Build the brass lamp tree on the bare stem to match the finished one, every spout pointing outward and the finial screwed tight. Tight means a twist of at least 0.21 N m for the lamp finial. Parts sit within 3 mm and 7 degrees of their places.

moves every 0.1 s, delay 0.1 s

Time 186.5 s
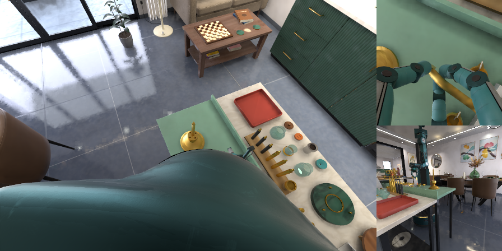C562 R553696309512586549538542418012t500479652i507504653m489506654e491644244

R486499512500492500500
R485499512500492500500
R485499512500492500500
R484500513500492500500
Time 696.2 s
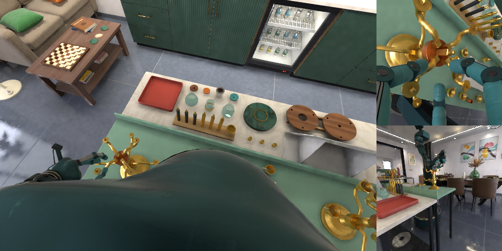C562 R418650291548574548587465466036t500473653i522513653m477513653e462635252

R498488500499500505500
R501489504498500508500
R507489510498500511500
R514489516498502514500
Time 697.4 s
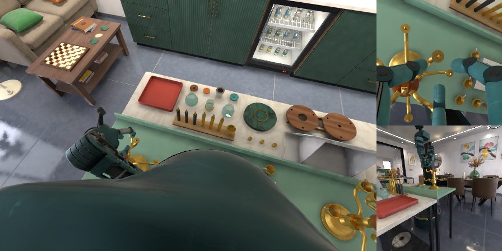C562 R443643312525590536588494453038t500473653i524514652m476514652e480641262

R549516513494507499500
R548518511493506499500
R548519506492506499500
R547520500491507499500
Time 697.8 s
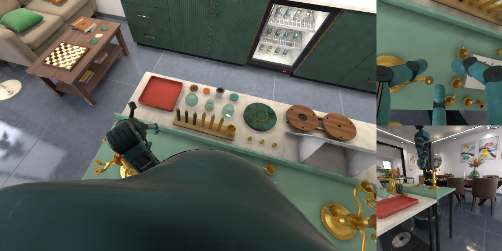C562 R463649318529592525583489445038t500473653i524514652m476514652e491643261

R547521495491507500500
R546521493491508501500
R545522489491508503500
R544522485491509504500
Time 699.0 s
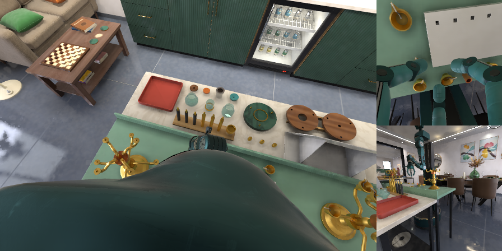C562 R516674297511598482556479420038t500473653i524514652m476514652e499644238

R523511468498517505500
R520511468499518504500
R517511468500518503500
R515511469500518502500
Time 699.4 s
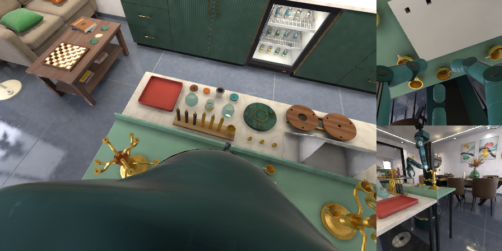C562 R526679283498598479536482409038t500473653i524514652m476514652e490643235

R512510470500517501500
R510511470501518501500
R508511470501518500500
R506511472501518499500
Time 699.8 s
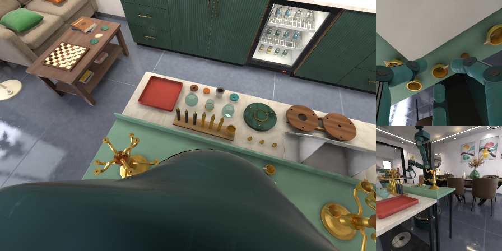C562 R530683271489598483512484402038t500473653i524514652m476514652e480641239

R504510474501518498500
R503510475501518498500
R501509476500518497500
R500509478500518497500
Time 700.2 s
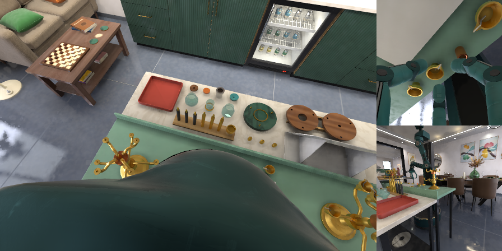C562 R532688259487599490483488402038t500473653i524514652m476514652e471639251

R499509480501517497500
R499509481501517496500
R497509482501518496500
R497509484500518495500
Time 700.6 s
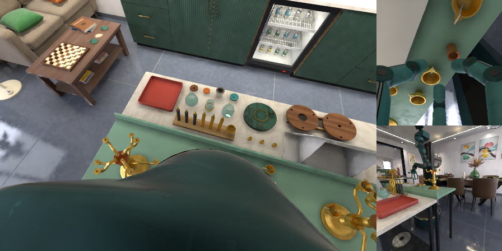C562 R532691252489599494462490408038t500473653i524514652m476514652e469637260

R497509486501517495500
R497509488501516495500
R497508490501515496500
R497507493501513496500
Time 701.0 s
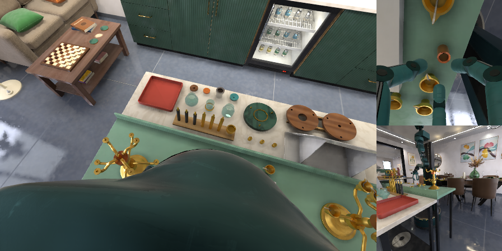C562 R531695246495600499440496420038t500473653i524514652m476514652e471635273

R498506496500510496500
R499506497500507497500
R500509498500504498500
R500511499
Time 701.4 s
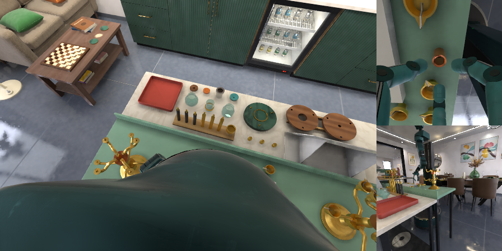C562 R530698243500600500428500431038t500473653i524514652m476514652e475633281

R500508500
hold
hold
hold
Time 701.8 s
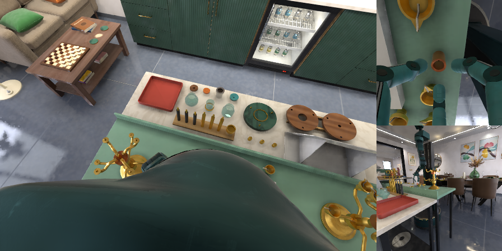C562 R530701243501600500427500431038t500473653i524514652m476514652e475633281

hold
R499503500
R499506500
R499508500
R500510500
R500511501
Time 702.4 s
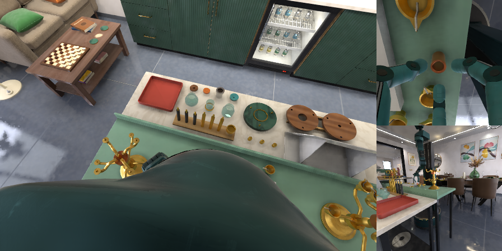C562 R530703243500600500427500431038t500473653i524514652m476514652e476633281

R499511501
R499510501
R500508500
R500507500
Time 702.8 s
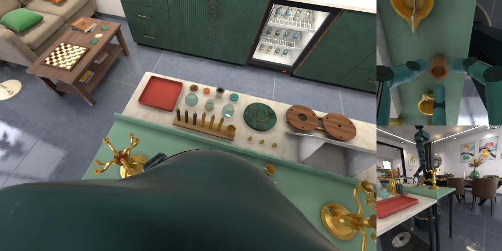C562 R530708244500600500427500431038t500473653i524514652m476514652e476634281

R500505500
R500503500
hold
hold
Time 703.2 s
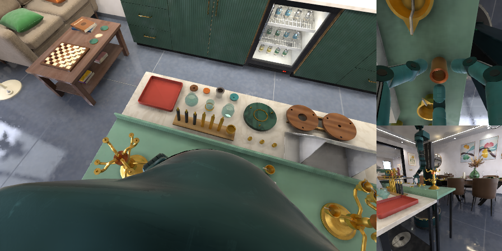C562 R530710244500600500427500431038t500473653i524514652m476514652e476634281

hold
R501500500t500506499i496498500m504498500
R502499499
Rt500506500i496498500m504498500
Rt500504500i496497500m504498500
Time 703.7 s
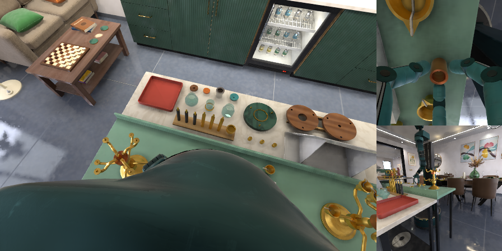C562 R530710243501600500427500431030t500478652i521512652m479512652e476634280

Rt500504500i496497500m504498500
Rt500505500i496497500m504498500
Rt500500501i495497500m501500500
Rt500501500i499499500
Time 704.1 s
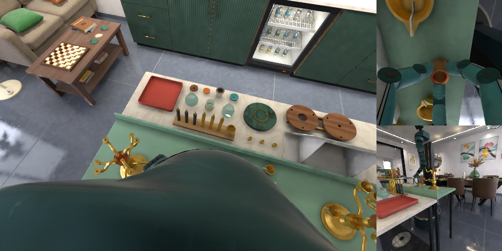C562 R530710243501600500427500431022t500482653i517510653m482510653e476634280

Rt500507497i492496496m509495496
Rt500512494i487492492m515491492
Rt500512494i486492492m515491492
hold
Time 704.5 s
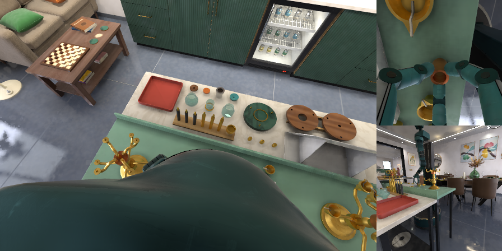C562 R530710243500600500427500431019t500483652i515508652m483510652e476634280

R500500500
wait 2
R500495500e500496499
R500487500e500488499
R500479500e500481499
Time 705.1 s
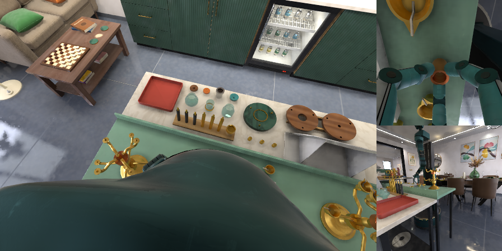C562 R530709243500600500427500431019t500484652i515508652m483510652e476635280

R500474500e499478500
R500475500t500512494i485492491m517490491e499478500
R500476500i484491491m518489490e500479499
R500478500t500514493i482490490m519488489e500479499
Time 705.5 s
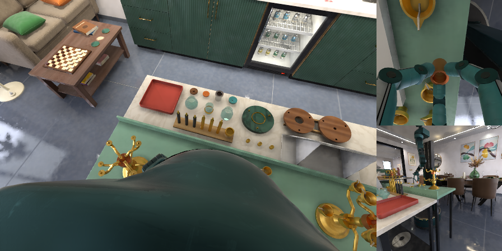C562 R530708244500600500427500431018t500484652i514508652m483510652e476635280

R500479500t500515492i482490489m520488488e500479499
R500482500i482490489m520488488e501479499
R500488500i482490489m520488488e501482498
hold
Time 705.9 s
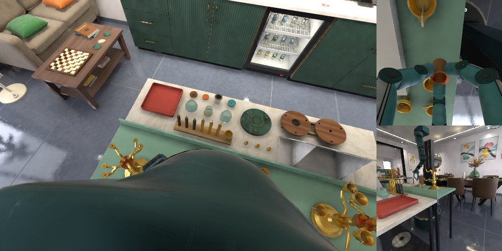C562 R530709244500600500427500431018t500484652i514508652m483510652e476635280

hold
hold
hold
hold
R500498503501498501500
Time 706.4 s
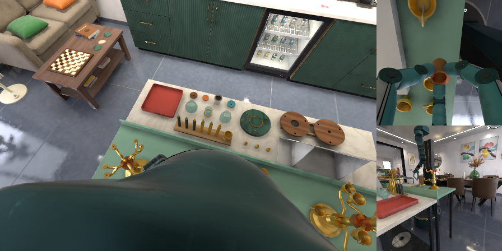C562 R530710244500600500427500431018t500484652i514508652m483510652e476634280

R500498506501495501500
R500497508502492501500
R500496511502491502500i481491489m520487488
R501495513503489502500i481491489m520487488
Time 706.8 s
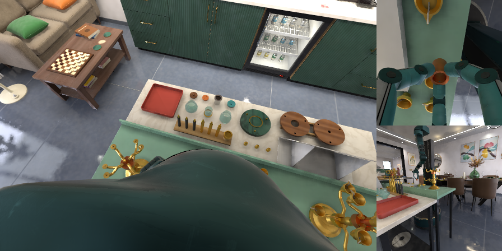C562 R530709246499600502432500427018t500484652i514508652m483510652e474634278

R500495515503487502500i481491489m520487488
R500494516504486502500i481491489m520487488
R500493517503485503500i481491489m520487488
R500493517503484503500i481491490m520487488
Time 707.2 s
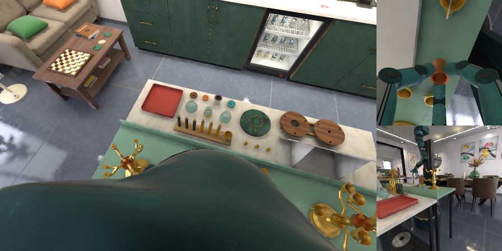C562 R530707252495600505446502416018t500484652i514508652m483510652e470635271

R499493517503484503500i481491490m520487488
R498492517503484503500i481491489m520487487
R497492517503484503500i481491489m520487488
R497492517503485502500t499514493i481491489m520487488
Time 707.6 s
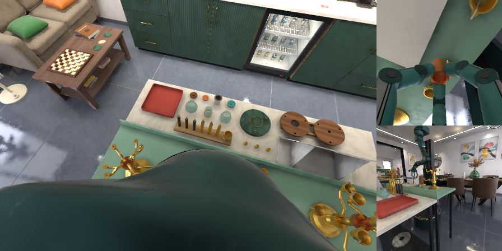C562 R529704259490599507466503406018t500484652i514508652m483510652e468637261

R496493517502485502500t499514493i481491489m520487488
R496492517502484503500t499514493i481492489m520487488
R496491516502484503500t499514493i481492489m520487488
R496491517502484502500t499514493i481492489m520487488
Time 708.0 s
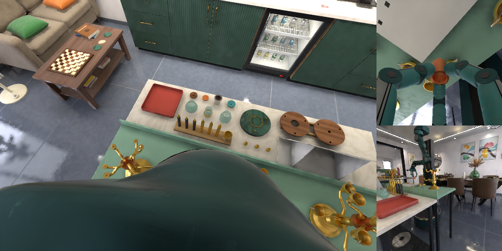C562 R528701266485599506488504401018t500484652i514508652m483510652e469638252

R495492517501484502500t499514493i481492489m520487488
R494492518501484502500t499514493i481492489m520487488
R493492517501484502500t499514493i481492489m520487488
R492491517501485502500t499514493i481492489m520487488
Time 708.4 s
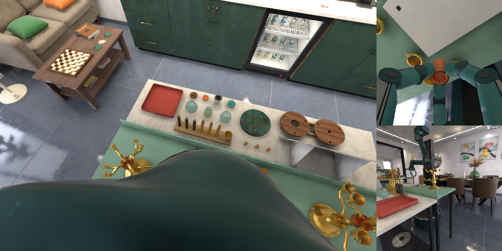C562 R525698273481598504511506401018t500484652i514508652m483510652e473639244

R491491517501485502500t499514493i481492489m520487488
R490490517500484502500t499514493i481492489m520487488
R490491517500484501500t499514493i481492489m520487488
R488490518500484501500t499514493i481492489m520487487
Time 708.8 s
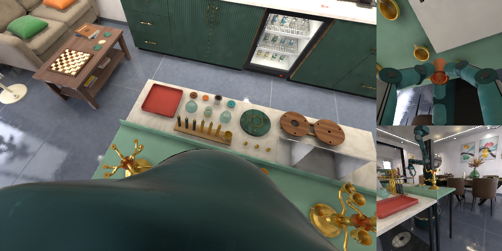C562 R522694280478598499532506406018t500484652i514508652m483510652e479641239

R486490517500484501500t499514493i481492489m520487487
R485489517500484501500t499514493i481492489m520487487
R483488516501484501500t499514493i481492489m520487488
R482487516501484500500t499514493i481492489m520487488
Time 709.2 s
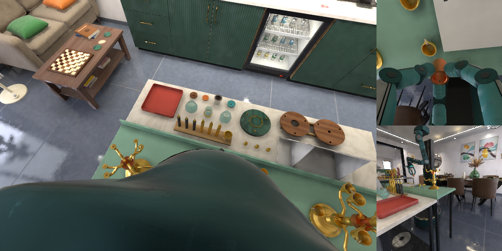C562 R516690287478597493553506416018t500484652i514508652m483510652e486642235

R481488516501484500500t499514493i481492489m520487488
R479488515501484499500t499514493i481492489m520487488
R475488514501484499500t499514493i481493489m520487488
R473487514502485499500t499514493i481493489m520487488
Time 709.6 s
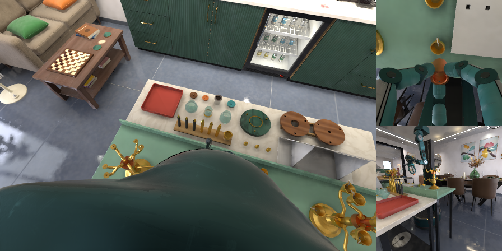C562 R508685293481598489572506430018t500484652i514508652m483510652e493643235

R472487513502485500500t499514493i481493489m520487488
R471487512502484500500t499514493i481493489m520487488
R469486512503484499500t499514493i481493490m520487488
R466486511503485499500t499514493i481493490m520487488
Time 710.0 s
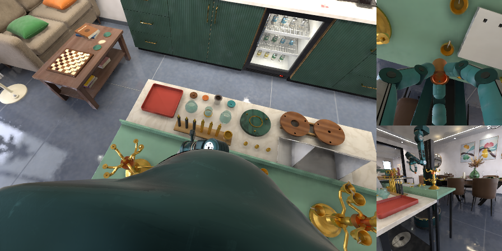C562 R497680298486598488586506449018t500484652i514508652m483510652e499644237

R463485510504485500500t499514493i481493490m520487488
R460484509504485500500t499514493i481493490m520487488
R458482508504485500500t499514493i481493490m520486488
R457482506504486501500t499514493i481493490m520486488
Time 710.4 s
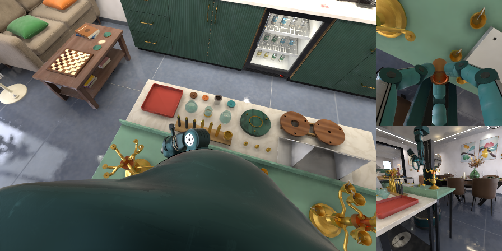C562 R480673303491599490596506472018t500484652i514508652m483510652e503645245

R457482504504486501500t499514493i481493490m520486488
R457483503504488501500t499514493i481493490m520486488
R457483501504489502500t499514493i481493490m520486487
R456484499504490502500t499514493i481493490m520486487
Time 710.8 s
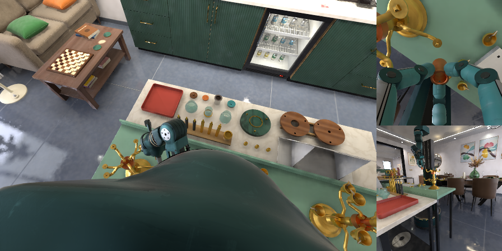C562 R464666304493600494599507489018t500484652i514508652m483510652e502645252

R456485497504492502500t499514493i481493490m520486487
R456487497503494501500t499514493i481493490m520486487
R457489496502495500500t499514493i481493490m520486487
R458494495502497499500t499514493i481493490m520486487
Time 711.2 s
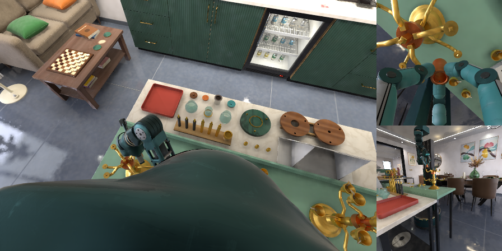C562 R446661304492600498600508501018t500484652i514508652m483510652e496644260

R461499494501499497500t499514493i481494490m520486487
R470505495500501495500t499514493i481494490m520486487
R481510497500503494500t499514493i481494490m520486487
R492512498500503496500t499514493i481494490m520486487
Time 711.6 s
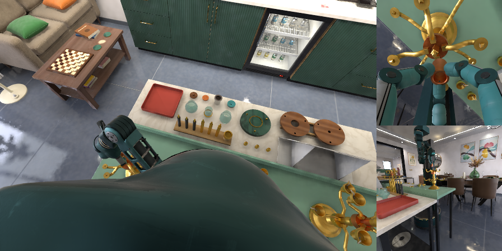C562 R430660301497600500600503504018t500484652i514508652m483510652e487642264

R498511499t499514493i481494490m520486487
R501507500t499514493i481494490m520486487
Rt499514493i481494490m520486487
Rt499514493i482494490m520486487
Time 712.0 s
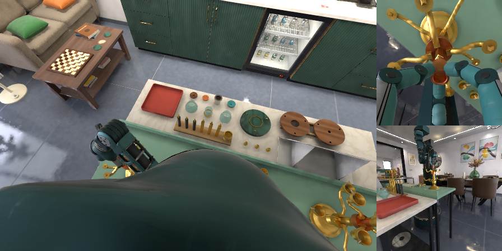C562 R428664301501600499600499501018t500484652i514508652m483510652e486642264

Rt499514493i482494490m520486487
Rt499514493i482494490m520486487
Rt499514493i482494490m520486487
Rt499514493i482494490m520486487
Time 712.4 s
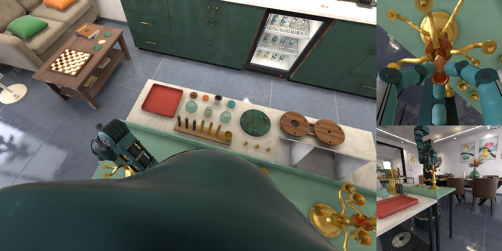C562 R428664301501600500600499501018t500484652i514508652m483510652e487642264

Rt499514493i482494490m520486487
Rt499514493i482494490m520486487
R500502499t499514493i482494490m520486487
R500504499t499514493i482494490m520486487
R500506499t499514493i482494490m520486487
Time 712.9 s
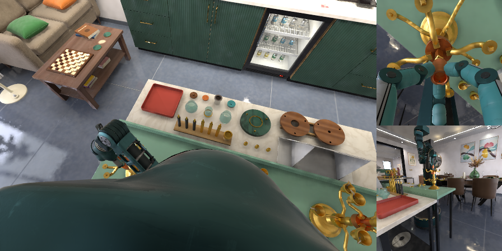C562 R428665301501600500600499501018t500484652i514508652m483510652e487642263

R499506500t499514493i482494490m520486487
R499506500t499514493i482494491m520486487
R499506500t499514493i482494491m520486487
R500506500t499514493i482495491m520486487
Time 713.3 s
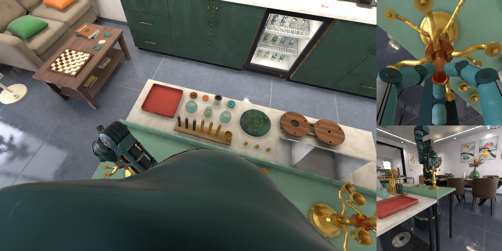C562 R428668301501600500600499501018t500484652i514508652m483510652e487642263

R500505500t499514493i482495491m520486487
R501505500t499514493i482495491m520486487
R501506500t499514493i482495491m520486487
R501506500t499514493i482495491m520486487
